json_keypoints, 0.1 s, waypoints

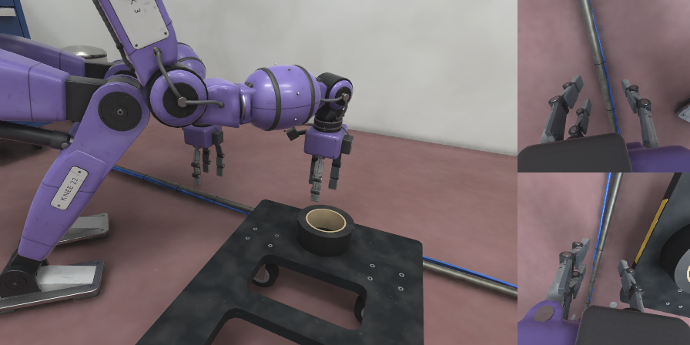R 644 -118 168, 5 6 -100, -70 -71 -7, 62. L 401 158 106, 0 0 -100, -72 -69 0, 70. Camera 253 -706 555, 31 83 -45, 94 -34 3
{"right": {"points": [638.9, -124.4, 287.5, 673.2, -88.5, 170.8, 615.8, -146.8, 164.8]}, "left": {"points": [400.3, 158.3, 225.8, 368.2, 127.0, 105.7, 433.0, 189.3, 105.8]}}

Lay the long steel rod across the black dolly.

{"right": {"points": [642.7, -120.7, 231.3, 679.5, -85.3, 115.4, 621.1, -141.3, 108.2]}, "left": {"points": [400.3, 158.1, 223.8, 368.3, 127.0, 103.6, 432.9, 189.4, 103.9]}}
